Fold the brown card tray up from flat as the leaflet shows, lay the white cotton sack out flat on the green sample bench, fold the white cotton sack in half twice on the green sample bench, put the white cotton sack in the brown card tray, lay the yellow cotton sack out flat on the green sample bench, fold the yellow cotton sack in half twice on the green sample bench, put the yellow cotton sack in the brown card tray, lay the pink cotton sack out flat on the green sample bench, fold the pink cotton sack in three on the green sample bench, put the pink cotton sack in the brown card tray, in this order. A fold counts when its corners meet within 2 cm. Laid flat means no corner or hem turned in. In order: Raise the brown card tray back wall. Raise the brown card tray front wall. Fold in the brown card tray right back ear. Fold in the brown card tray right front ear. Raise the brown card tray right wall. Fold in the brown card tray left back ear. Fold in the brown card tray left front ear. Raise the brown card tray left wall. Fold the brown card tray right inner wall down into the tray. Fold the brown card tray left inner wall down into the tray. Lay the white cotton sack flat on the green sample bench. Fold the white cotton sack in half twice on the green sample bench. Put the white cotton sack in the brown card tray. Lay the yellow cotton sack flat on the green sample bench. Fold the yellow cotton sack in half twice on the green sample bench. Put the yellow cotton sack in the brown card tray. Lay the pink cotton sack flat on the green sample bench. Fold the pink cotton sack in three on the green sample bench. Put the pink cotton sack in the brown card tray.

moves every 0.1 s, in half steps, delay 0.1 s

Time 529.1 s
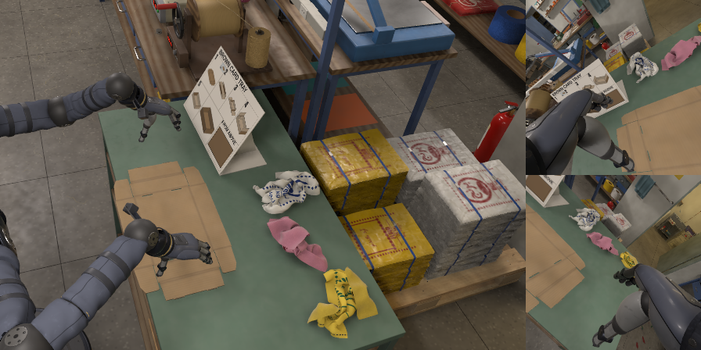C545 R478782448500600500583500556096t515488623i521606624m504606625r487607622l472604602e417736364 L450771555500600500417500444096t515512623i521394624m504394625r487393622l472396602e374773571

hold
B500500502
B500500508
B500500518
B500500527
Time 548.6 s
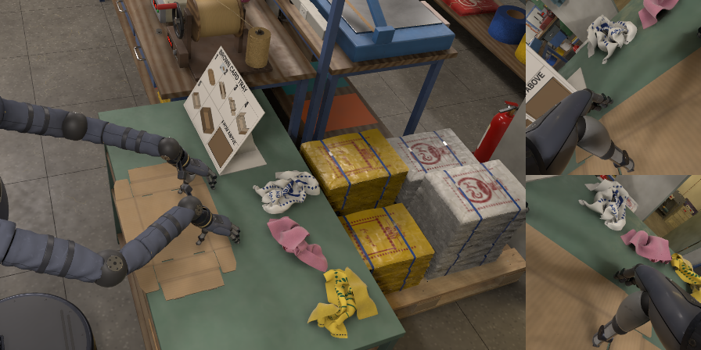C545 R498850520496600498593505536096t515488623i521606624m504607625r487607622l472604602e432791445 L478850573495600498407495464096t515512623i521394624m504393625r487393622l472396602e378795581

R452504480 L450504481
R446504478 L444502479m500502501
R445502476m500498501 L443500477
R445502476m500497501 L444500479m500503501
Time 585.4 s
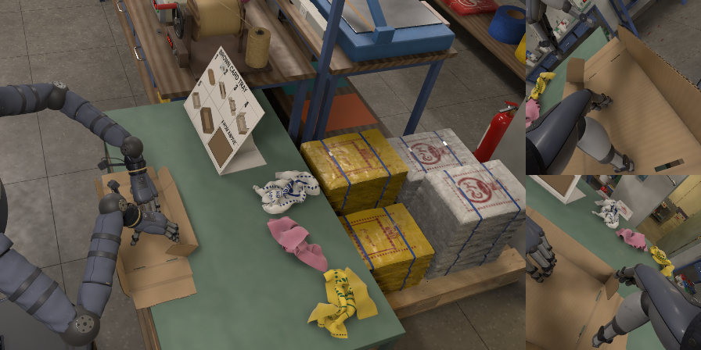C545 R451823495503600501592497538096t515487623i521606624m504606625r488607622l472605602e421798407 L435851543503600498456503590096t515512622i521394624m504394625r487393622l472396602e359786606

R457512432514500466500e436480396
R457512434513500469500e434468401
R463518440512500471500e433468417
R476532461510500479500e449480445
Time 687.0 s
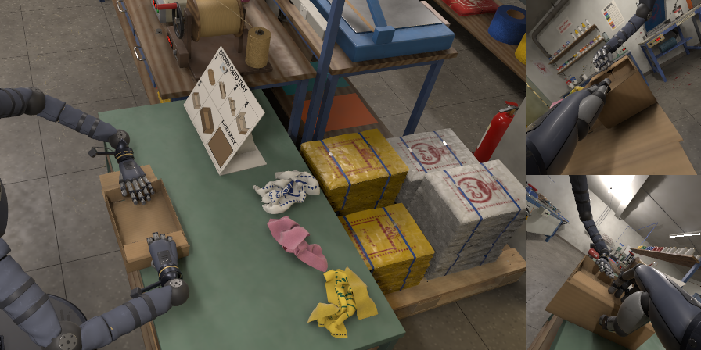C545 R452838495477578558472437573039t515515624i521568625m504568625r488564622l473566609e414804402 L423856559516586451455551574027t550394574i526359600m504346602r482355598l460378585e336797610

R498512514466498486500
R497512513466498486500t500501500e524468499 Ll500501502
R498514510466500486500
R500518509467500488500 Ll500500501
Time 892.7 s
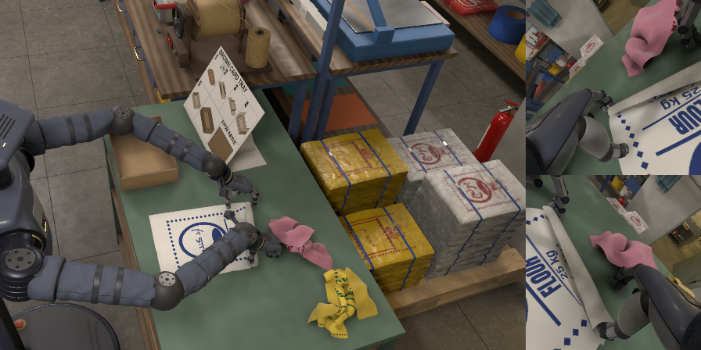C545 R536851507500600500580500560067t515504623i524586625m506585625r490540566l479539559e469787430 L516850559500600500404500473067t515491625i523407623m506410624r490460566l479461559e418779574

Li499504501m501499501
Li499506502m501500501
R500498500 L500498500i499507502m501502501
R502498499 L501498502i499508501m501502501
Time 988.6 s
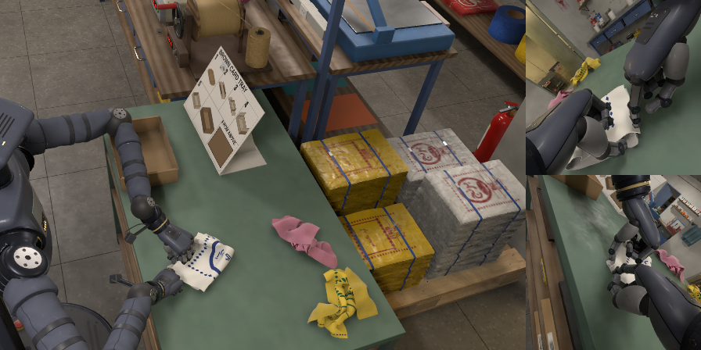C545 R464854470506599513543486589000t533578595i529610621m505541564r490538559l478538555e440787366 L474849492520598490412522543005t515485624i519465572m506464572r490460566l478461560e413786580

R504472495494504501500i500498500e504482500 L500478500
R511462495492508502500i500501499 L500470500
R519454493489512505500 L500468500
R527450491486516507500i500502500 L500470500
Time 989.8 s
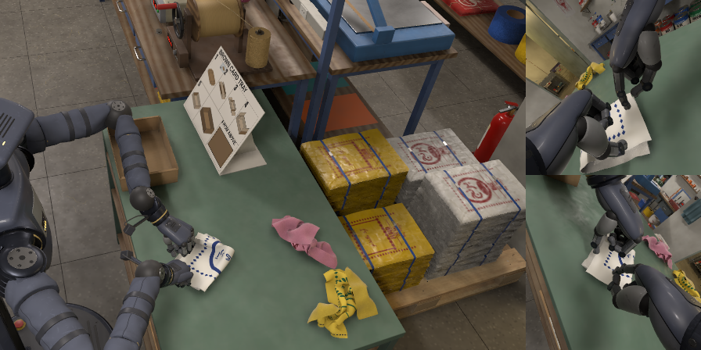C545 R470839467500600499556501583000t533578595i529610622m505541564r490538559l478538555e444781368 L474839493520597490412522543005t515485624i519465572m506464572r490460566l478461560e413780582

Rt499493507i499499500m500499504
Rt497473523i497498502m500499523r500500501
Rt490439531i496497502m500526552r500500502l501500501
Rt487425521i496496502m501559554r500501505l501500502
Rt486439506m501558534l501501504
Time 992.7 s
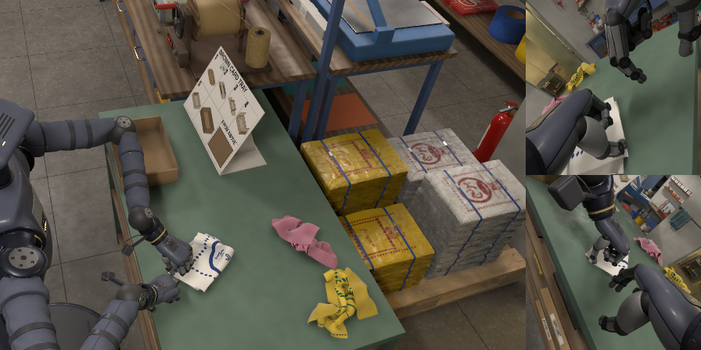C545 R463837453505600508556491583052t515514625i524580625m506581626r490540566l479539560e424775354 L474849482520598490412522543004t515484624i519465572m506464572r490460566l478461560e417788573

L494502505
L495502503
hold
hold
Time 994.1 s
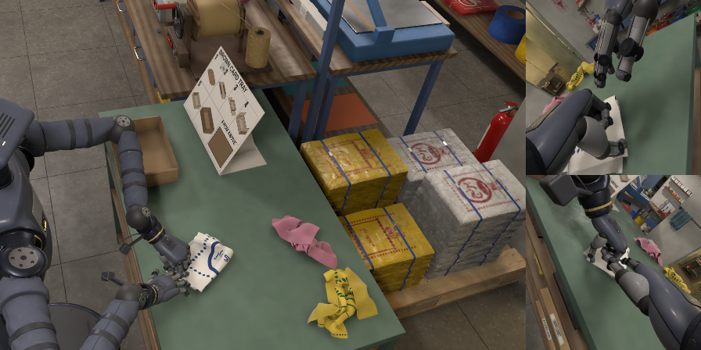C545 R463837453505600508556491583031t564598578i526639603m505650605r479633609l460606599e424775354 L472849483520598490412522543004t515483624i519465572m506464572r490460566l478461560e417789574

Rt499495506i501494505m500480515r503492506l498504496
Rt493488514i502486512m500422520r504452518l503478512
Rt483483516i502476518m501394482r507409494l514435506
Rt476482512i502479513m501417445r507415453l519423474
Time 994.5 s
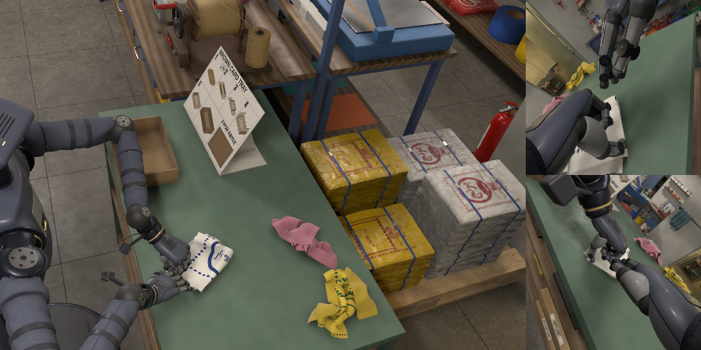C545 R463837453505600508556491583017t557596583i527634607m504622623r483622614l459612594e424775354 L472849483520598490412522543004t515483624i519465572m506464572r490460566l478461560e417789574

Rt481490505i501487507r506452442l513447455
Rt491494502i500492503l507485460
Rt498497500m500500493l503500483
Rt500498501m500501495r500501494l501501494
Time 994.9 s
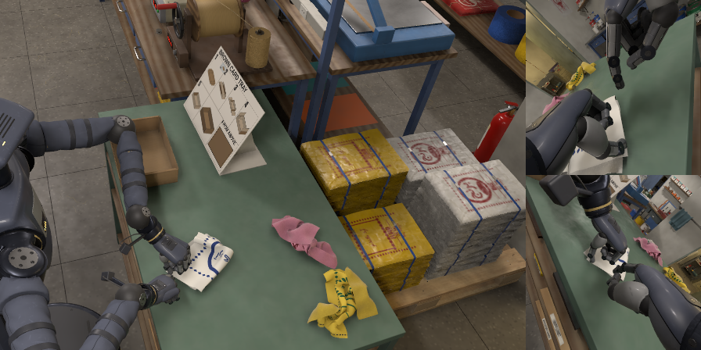C545 R463837453505600508556491583000t533580594i529612620m505539568r490537564l477537558e424775354 L472849483520598490412522543004t515483624i519465572m506464572r490460566l478461560e417789574

Rt500498500
L500498500
L501492502
R499502503 L501484506
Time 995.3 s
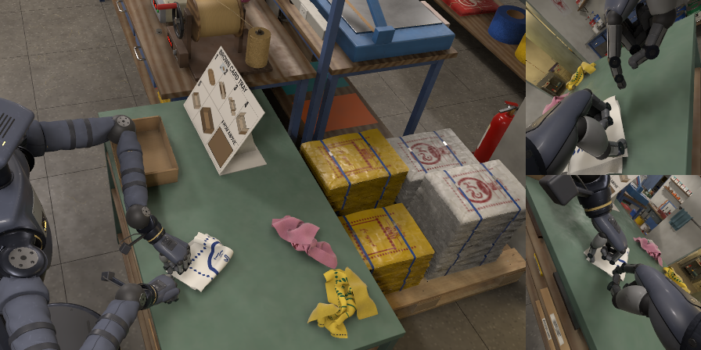C545 R463837453505600508556491583000t533578594i529610621m505540564r490538559l478537555e424775354 L472849483520598490412522543004t515484624i519465572m506464572r490460566l478461560e417788574

R497504508 L501476511
R494514519502498499500 L502478521e492478520
R491528536504496498500 L503488541e482482531
R490536546504496498500 L503496555e475484540
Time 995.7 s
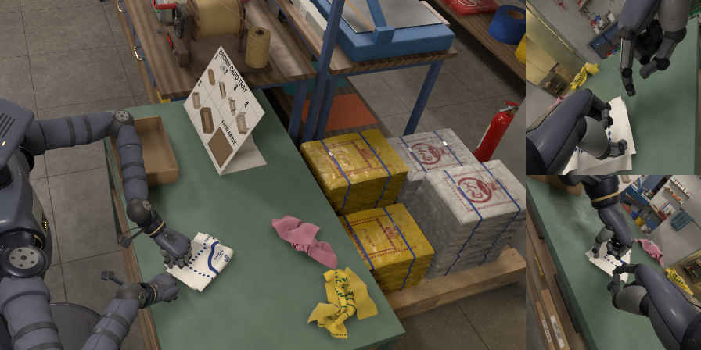C545 R462839456505599509555490583000t533578594i529610621m505540564r490538559l478537555e426776355 L472844487520597490412522543005t515485624i519465572m506464572r490460566l478461560e416785576

R486540552503494496500 L504500561e472486541
R488536547504494495500 L501500555e473488536
R490528537 L501500542e477492530
R493518522 L501498524e488492515
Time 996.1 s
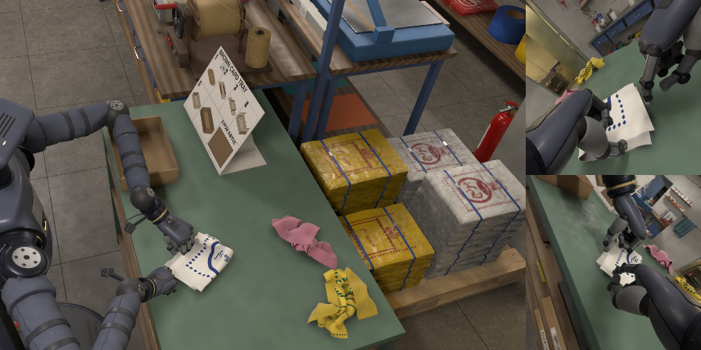C545 R460847466507599512551486585000t533578594i529610621m505540564r490538559l478537555e436782361 L473844499520597490412522543005t515485624i519465572m506464572r490460566l478461560e410782585

R497508508 L501500511
hold
hold
hold
R499502503 L500502500
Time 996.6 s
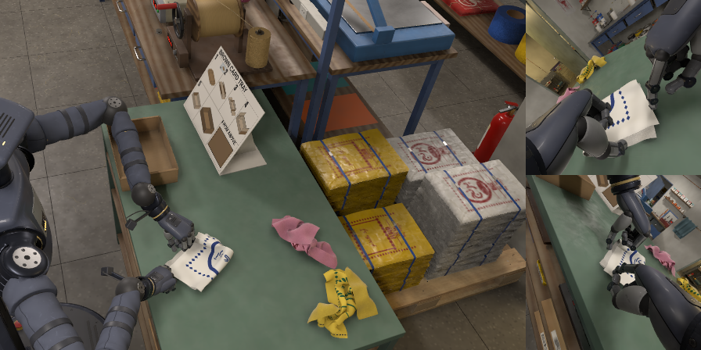C545 R460849468507599512551486585000t533578594i529610621m505540564r490538559l478537555e438784364 L473844501520597490412522543005t515485624i519465572m506464572r490460566l478461560e408781587

R500506504 L502506499
R500512504 L504510498
R499516507 L504512498
R498516510 L504512498
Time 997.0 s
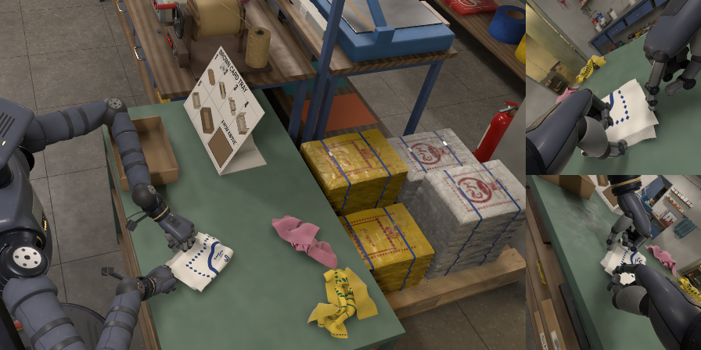C545 R460850469507599512551486585000t533578594i529610621m505540564r490538559l478537555e439785364 L474846501520597490412522543005t515485624i519465572m506464572r490460566l478461560e409782587

R498514510 L504512498
R499512507 L504512498
R500510504 L502510499
R499506503
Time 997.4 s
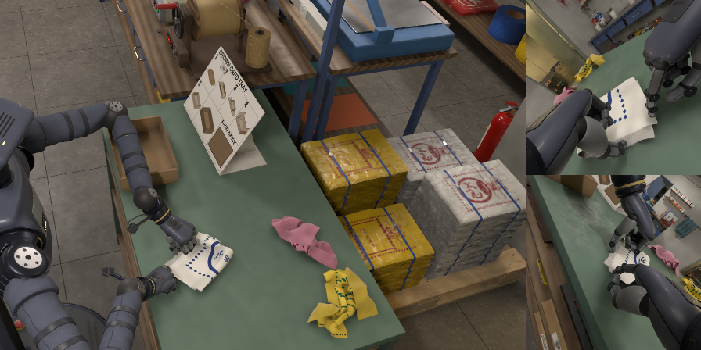C545 R459853471507599512551486585000t533578594i529610621m505540564r490538559l478537555e440788366 L474848500520597490412522543005t515485624i519465572m506464572r490460566l478461560e409784586

hold
R495500503 L500500500
R493500504
R492500506
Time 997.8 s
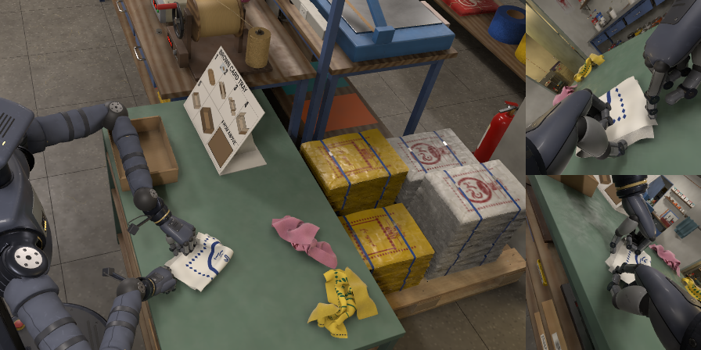C545 R459854471507599512551486585000t533578594i529610621m505540564r490538559l478537555e441789367 L475849500520597490412522543005t515485624i519465572m506464572r490460566l478461560e409785586

R490500507
R490500507
R493500504
R496500502
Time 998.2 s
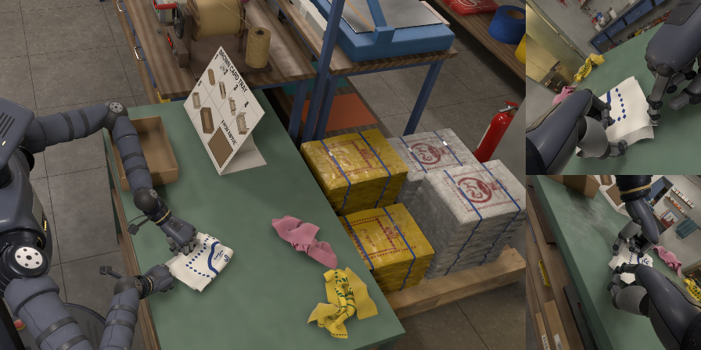C545 R457854473507599512551486585000t533578594i529610621m505540564r490538559l478537555e442790368 L475849500520597490412522543005t515485624i519465572m506464572r490460566l478461560e409785586

hold
hold
hold
R500492500 L500492500
R500484500 L500484500
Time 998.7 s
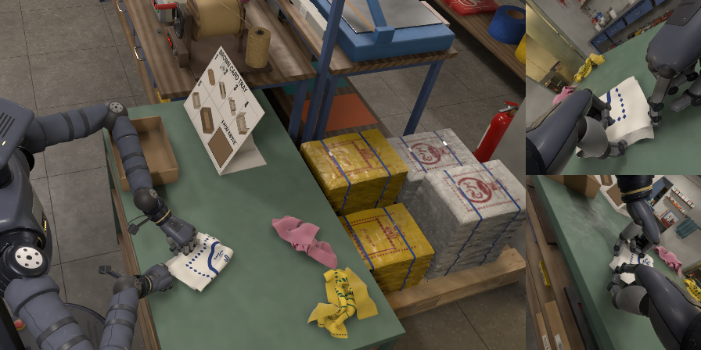C545 R457854473507599512551486585000t533578594i529610621m505540564r490538559l478537555e442790368 L475849500520598490412522543005t515485624i519465572m506464572r490460566l478461560e409785586

R499478503 L508478503
R497478508e510488506 L517478507
R498486519 L532484510
R500496527 L542492517e511480490
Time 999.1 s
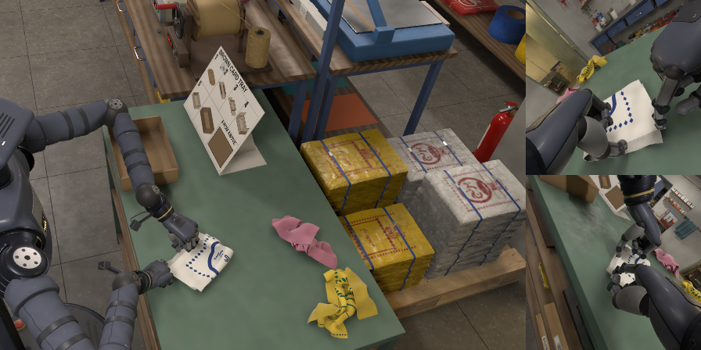C545 R456850474507599512551486585000t533578594i529610621m505540564r490538559l478537555e442788368 L477844501520597490412522543005t515485624i519465572m506464572r490460566l478461560e409782586

R501504524 L539502514e509488491
R502510517 L525508510e507496492
R500516509 L512514505
R496518502 L503516501
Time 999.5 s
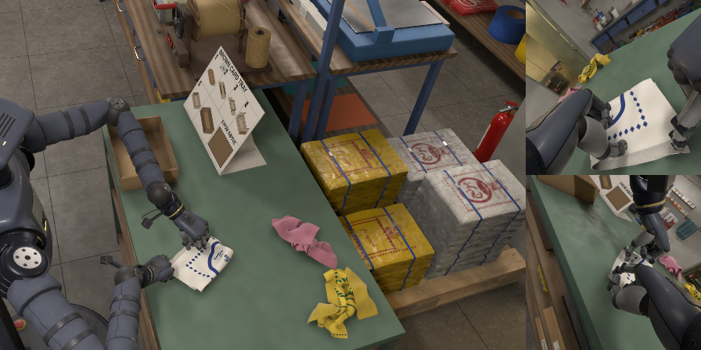C545 R457851479507599512551486585000t533578594i529610621m505540564r490538559l478537555e446790373 L484845504520598490412522543005t515485624i519465572m506464572r490460566l478461560e411779584

R498516501 L499518498
R500514500 L500514500
hold
L501502502
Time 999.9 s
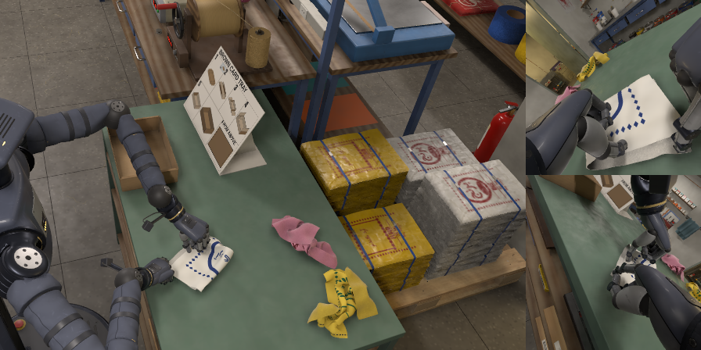C545 R457854479507599512551486585000t533578594i529611621m505540564r490538559l478537555e446792373 L485848504520597490412522543005t515485624i519465572m506464572r490460566l478461560e411782583

R500502500 L501504506
Ri500499501 L503502510
L504502512
Ri500498501 L505502513
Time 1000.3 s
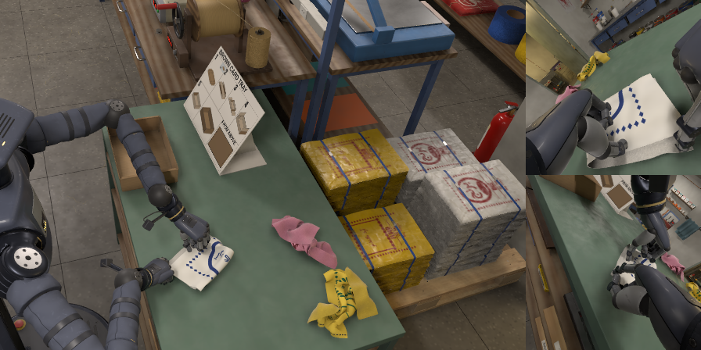C545 R457854479507599512551486585000t533578594i529611621m505540564r490538559l478537555e446792373 L485848505520598490412522543005t516484624i519465572m506464572r490460566l478461560e411781584

L504502512
Ri499497501 L502502508
hold
Ri499496501
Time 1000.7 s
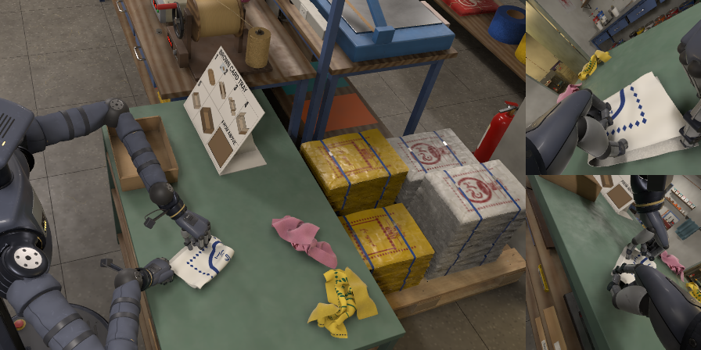C545 R457854479507599512551486585000t533578594i529611621m505540564r490538559l478537555e446793373 L485848507520598490412522543005t516484624i519465572m506464572r490460566l478461560e411781585

Ri500496501 L501502502
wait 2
L501494502
R500500500 L503486501
R499496498i500497502 L505474502499500498500
R500488496 L508464503
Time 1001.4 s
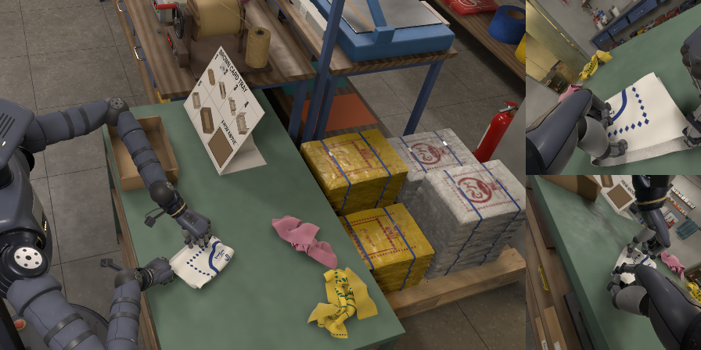C545 R456854479507599512551486585000t533578594i529610621m505540564r490538559l478537555e446792373 L486846507520598490412522543005t515485624i519465572m506464572r490460566l478461560e410780585

R501474493500500500500 L517460507
R503464492501504502500i500500499 L524462512501500502500
R514462493505516504500i500502499 L523470515502500504500e508450489
R526466498507530510500 L521478514503500505500e509452487
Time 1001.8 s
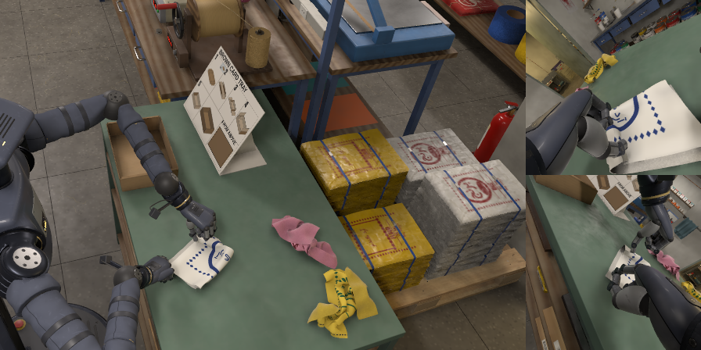C545 R457848477506599513554486583000t533578594i529607622m505540564r490538559l478537555e445790371 L490838509520598490412522543005t515485624i519465572m506464572r490460566l478461560e411773585

R535470502508540512500i500502499 L517486516505500509500e510460484
R540472504509546513500 L514488515504500512500
R542474503510548515500 L515490517504500512500
R541472501509548513500 L514488515505500509500
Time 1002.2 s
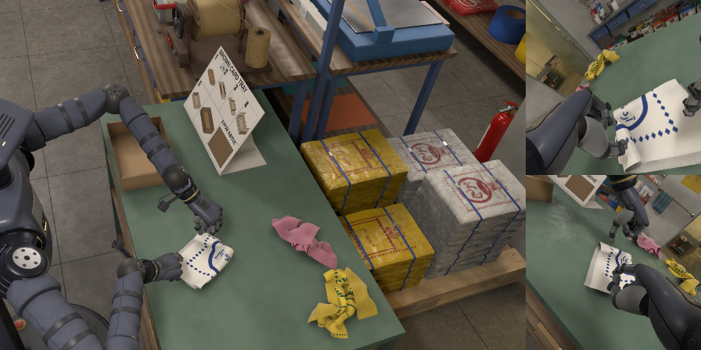C545 R465842478502598518578487562000t533578594i529610621m505540564r490538559l478537555e446789372 L493835513513599493411515543005t515485624i519465572m506464572r490460566l478461560e413764582

R541472501509546513500e518496522 L514488515505500509500
R540472504509546513500 L514488515505500511500
R540474504509548513500 L515488517505500511500e508486485
R538474503509546513500 L514490515505500509500
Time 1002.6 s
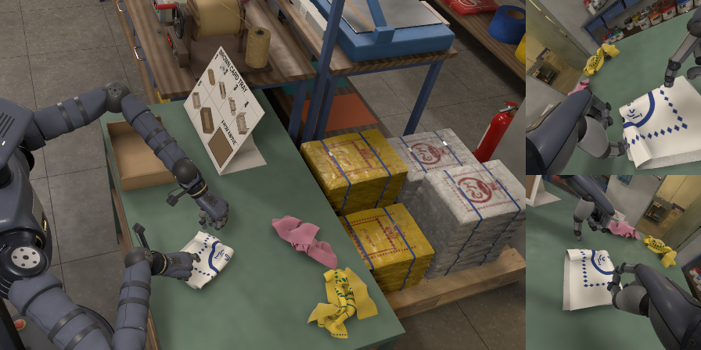C545 R473836478499597524594492534000t533578594i529610621m505540564r490538559l478537555e450789377 L496833516506600496410507543005t515485624i519465572m506464572r490460566l478461560e414760579

R532478502506536512500 L511492512502500508500
R523484502505526509500 L505494506501500506500
R512492501502514504500
L501498502
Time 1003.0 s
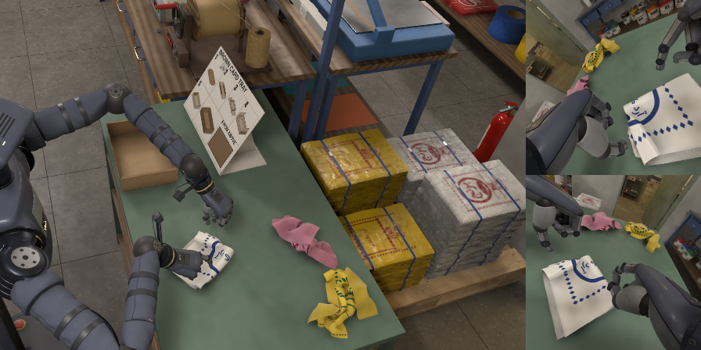C545 R480832479498595530600500506000t533578594i529610621m505540564r490538559l478537555e454789382 L498831518500600498410501544005t515485624i519465572m506464572r490460566l478461560e415760577

hold
L500500500
R498500501500500500500
Rt499494508i499500501m500499504
Rt497474523i498498502m500500523r500500501
Rt490437532i496494504m500526553r500501503l501501501
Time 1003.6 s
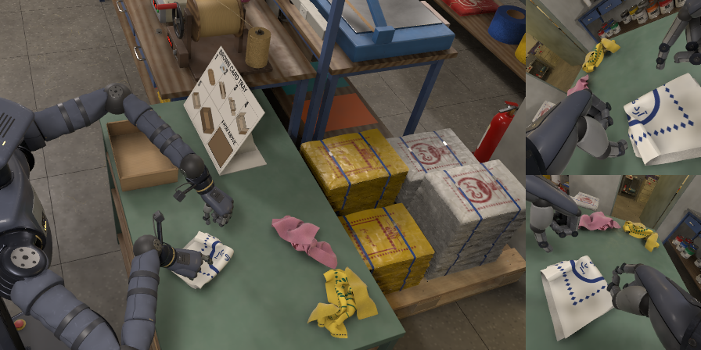C545 R480831479498595530600500504000t533577596i529610621m505540565r490538559l478537555e454790382 L498831518500600498410501544005t515485624i519465572m506464572r490460566l478461560e416760577

Rt487427522i496494503m501559555r500500503l501501503
Rt486438505i497498501m501557534r500502505
Rt490465496m501536508l501500502
Rm500519499r500501503l500500501
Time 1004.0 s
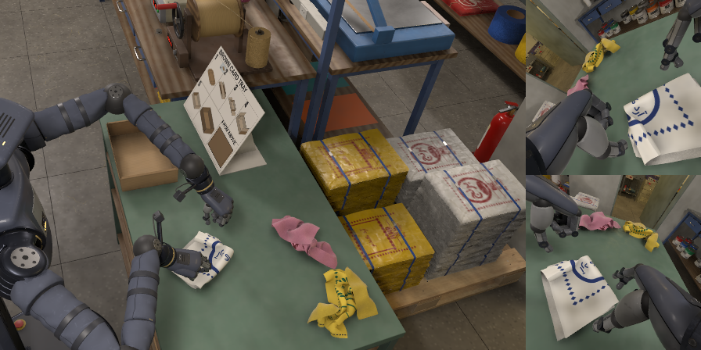C545 R480831479498595530600500504086t519498626i524605624m506593626r490539564l479538557e454790382 L498831518500600498410501544005t515485624i519465572m506464572r490460566l478461560e416760577

Rt498494498l500500501
Rr500500501l500501501
Rt500510501i500489501m500489500l500501501 Lt500502500i501494529m499485536
Rt500517501i500484501 Li504461552m501456553
